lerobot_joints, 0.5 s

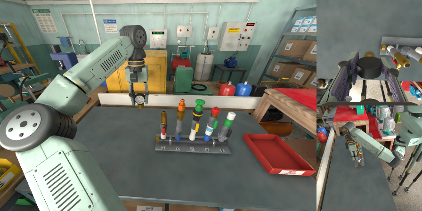R joints -58 112 64 84 67 116 142, 702 92 258, -1 -1 -100, 1 -100 1, 45. Torso joints 618. Base. Camera 245 2 518, 84 1 -54, 2 -100 0
{"j1.pos": -57.5, "j2.pos": 112.0, "j3.pos": 64.4, "j4.pos": 84.4, "j5.pos": 67.4, "j6.pos": 115.7, "j7.pos": 142.3, "grip.pos": 37, "t1.pos": 617.8, "forward.pos": 0.0, "left.pos": 0.0, "turn_left.pos": 0.0}

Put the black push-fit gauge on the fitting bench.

{"j1.pos": -64.2, "j2.pos": 110.8, "j3.pos": 72.3, "j4.pos": 80.0, "j5.pos": 71.0, "j6.pos": 109.9, "j7.pos": 146.6, "grip.pos": 28, "t1.pos": 616.0, "forward.pos": -0.1, "left.pos": 0.1, "turn_left.pos": 0.0}
